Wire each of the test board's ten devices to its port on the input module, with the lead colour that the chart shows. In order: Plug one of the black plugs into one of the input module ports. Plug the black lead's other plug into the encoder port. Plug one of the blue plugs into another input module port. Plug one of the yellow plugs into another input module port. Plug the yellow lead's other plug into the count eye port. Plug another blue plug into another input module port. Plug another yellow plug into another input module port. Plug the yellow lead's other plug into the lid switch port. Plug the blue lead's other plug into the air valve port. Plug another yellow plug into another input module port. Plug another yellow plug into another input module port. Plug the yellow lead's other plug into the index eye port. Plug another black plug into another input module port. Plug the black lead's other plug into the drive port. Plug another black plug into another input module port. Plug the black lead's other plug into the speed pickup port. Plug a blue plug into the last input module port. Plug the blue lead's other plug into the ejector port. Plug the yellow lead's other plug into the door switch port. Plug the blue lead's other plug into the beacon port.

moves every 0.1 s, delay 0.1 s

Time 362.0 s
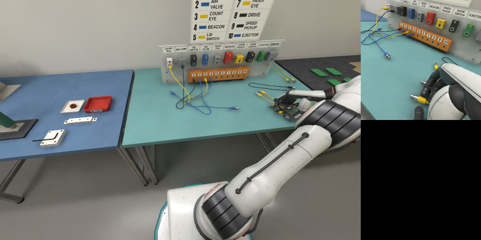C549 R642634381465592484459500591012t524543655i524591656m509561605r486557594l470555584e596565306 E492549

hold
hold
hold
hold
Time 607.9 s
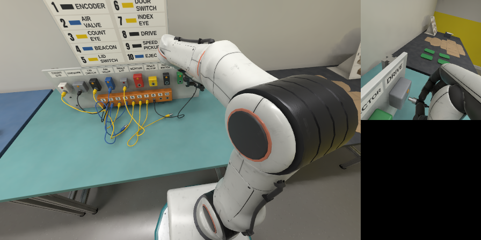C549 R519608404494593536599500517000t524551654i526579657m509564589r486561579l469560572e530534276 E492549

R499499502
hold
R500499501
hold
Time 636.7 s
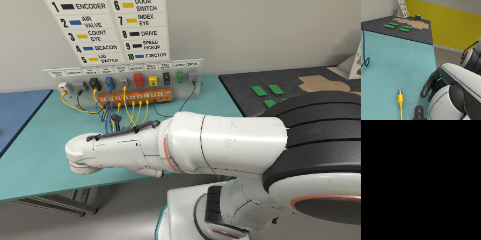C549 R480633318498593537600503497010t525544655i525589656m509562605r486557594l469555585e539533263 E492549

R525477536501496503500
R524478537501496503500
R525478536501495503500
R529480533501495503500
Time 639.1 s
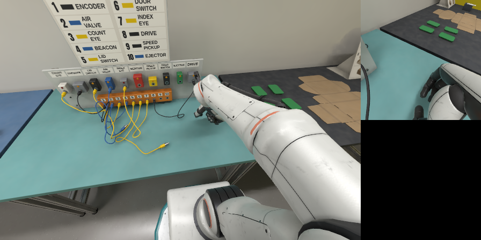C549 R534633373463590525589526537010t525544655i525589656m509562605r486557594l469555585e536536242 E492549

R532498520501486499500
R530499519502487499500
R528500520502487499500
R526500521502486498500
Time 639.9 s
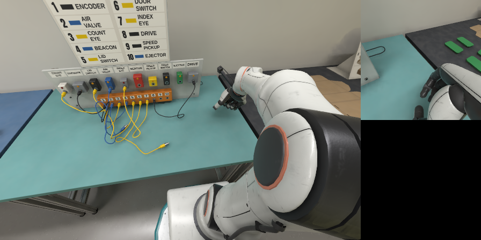C549 R553632389457590509566524571010t525544655i525589656m509562605r486557594l469555585e533533261 E492549

R513496522502486499500
R513496520502486500500
R512495521502486500500
R513495522502486500500
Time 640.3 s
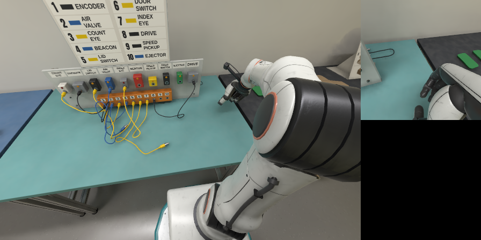C549 R559630399457590500547523586010t525544655i525589656m509562605r486557594l469555585e539534277 E492549

R511496523502486499500
R508496523502486499500
R503496525503486500500
R500497526504486500500
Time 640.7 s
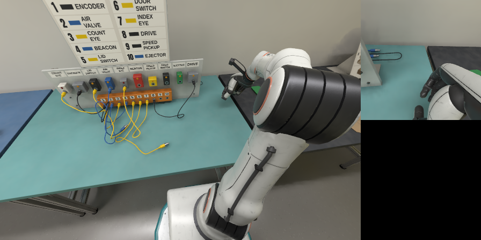C549 R562629410459591492526520594010t525544655i525589656m509562605r486557594l469555585e545537290 E492549

R498498527504486500500
R496498528504487501500
R494497529504487501500
R493497529504486500500
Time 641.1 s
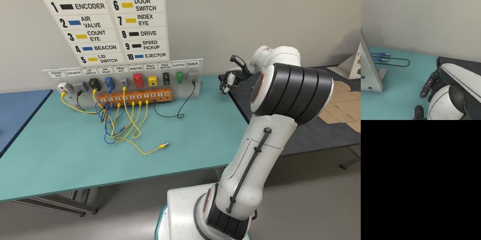C549 R561628422461591487505516599010t525544655i525589656m509562605r486557594l469555585e550544303 E492549

R492497527504486500500
R492499527505487501500
R488501529505488501500
R483503532505488501500
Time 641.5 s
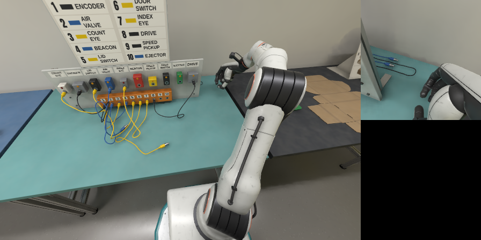C549 R557628435464592484484510598010t525544655i525589656m509562605r486557594l469555585e554553316 E492549

R476505535505490501500
R472507536505493501500
R469507535505494502500
R470506532504495502500
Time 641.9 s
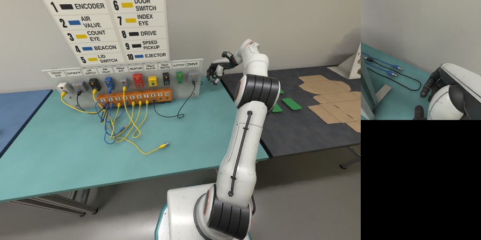C549 R545631450465593485470504595010t525544655i525589656m509562605r486557594l469555585e553566330 E492549

R475504526504496502500
R483502518503498501500
R492499509
hold
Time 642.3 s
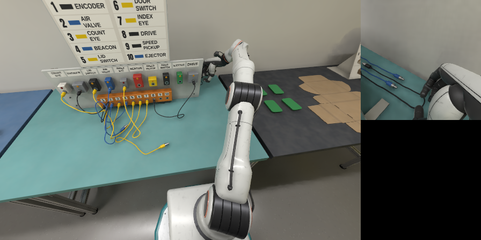C549 R538629460465593486466502594010t525544655i525589656m509562605r486557594l469555585e552571338 E492549

hold
hold
R500500499501500500500
hold
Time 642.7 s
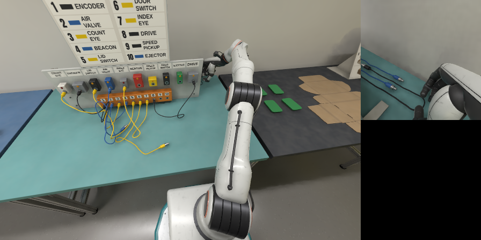C549 R538629460465593487466501594010t525544655i525589656m509562605r486557594l469555585e552571338 E492549

R499501498
R497504497500501500500
R495508496
R493510495501502501500
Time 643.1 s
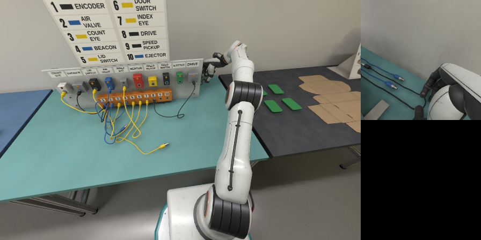C549 R537631459465593487467501594010t525544655i525589656m509562605r486557594l469555585e552569337 E492549

R493512496
R494514497500502500500
R496513498
R498509498
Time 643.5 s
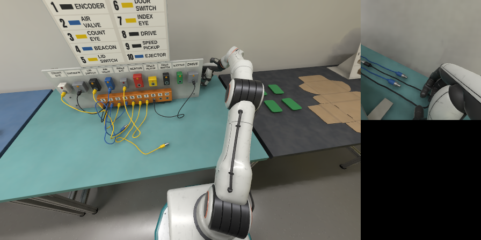C549 R535637458464592488469500595010t525544655i525589656m509562605r486557594l469555585e550566335 E492549

R499505499
hold
hold
hold
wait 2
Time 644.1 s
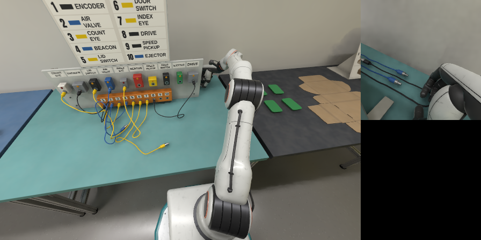C549 R534639458464592488469500595010t525544655i525589656m509562605r486557594l469555585e550566335 E492549

R499499498
hold
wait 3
R501499499
R501500499
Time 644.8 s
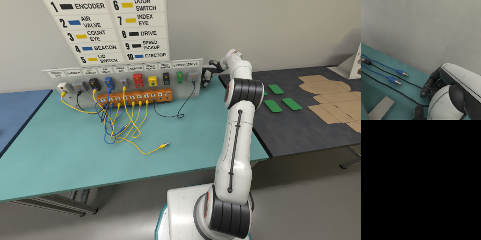C549 R534639458464592488469500595010t525544655i525589656m509562605r486557594l469555585e550566335 E492549

R501501499
R501501499
R502502499
R502502499
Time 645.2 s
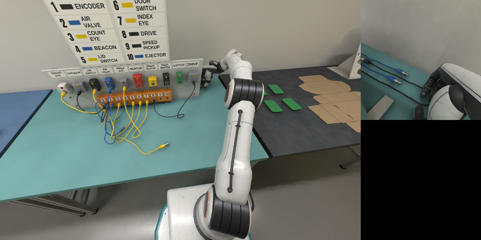C549 R535640458464592488469500595010t525544655i525589656m509562605r486557594l469555585e550566335 E492549

R501502499
R500502499
R500499499
Rt499499500
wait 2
Rt499499500
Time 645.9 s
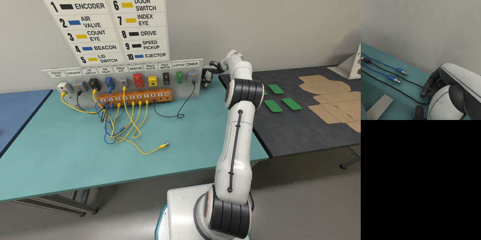C549 R535640458464592488469500595010t524544654i525589656m509562605r486557594l469555585e550566335 E492549

hold
Rt499502500i500498500
Rt500505500i500495500
hold
Ri500495500
Rt500502500i500495500
Rt500502500i501495500
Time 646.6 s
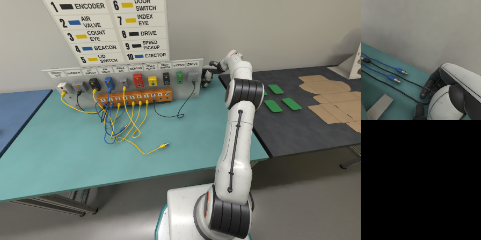C549 R535640458464592488469500595003t524549654i525584657m509562605r486557594l469555585e550566335 E492549

Rt500503500i501495500
Rt500504500i501495500
Rt500504500i500495500
Rt500504500i500495500
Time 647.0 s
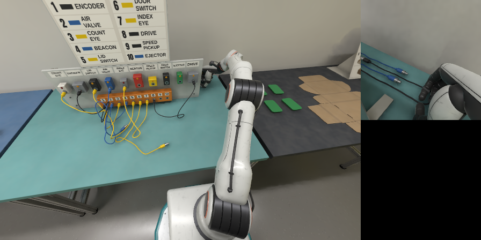C549 R535640458464592488469500595000t524552655i526578657m509562605r486557594l469555585e550566335 E492549

Rt500504500
R500500499t500504500
Rt500504500
R500501500t500504500i501495499
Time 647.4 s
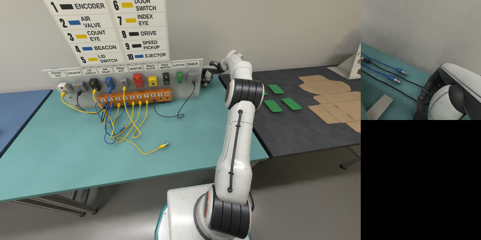C549 R535640458464592488469500595000t525557655i526575657m509562605r486557594l469555585e551566335 E492549

Rt500504500
Rt500500499i500499499
Rt500503498i501496497m500500499r500500499l501500499
R499501499t500506497i501494496m500500496r500500496l501501497
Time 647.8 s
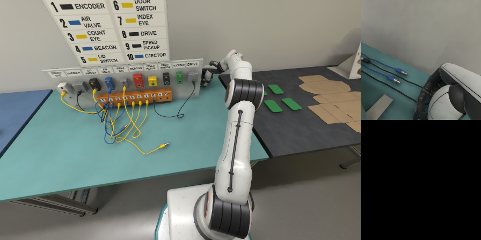C549 R534644458464592488469500595000t525557655i527574658m509562605r486557594l469555585e550570335 E492549

Rt500508497i501493496m500499495l501501496
Rm500500495r500500496l501501496
Rm500500495r500500496l501501496
R500500499m500500496r500500496
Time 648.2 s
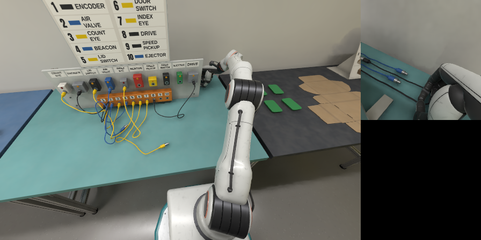C549 R534644458464592488469500595000t525557655i526574657m509561600r486557590l470556581e550570335 E492549

Rm500500496r500501496l500501497
Rm500500496r500501496l500501497
Rm500500496r500501496l500501497
Rm500500496r500501496l500501497
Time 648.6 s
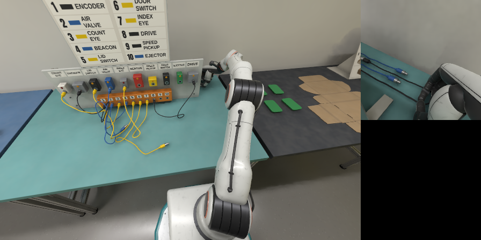C549 R534644458464592488469500595000t525557655i526575657m509562595r486558585l470558577e550570335 E492549

Rm500501496l500501497
Rr499501497
Rm500502498r499502498l500501499
hold
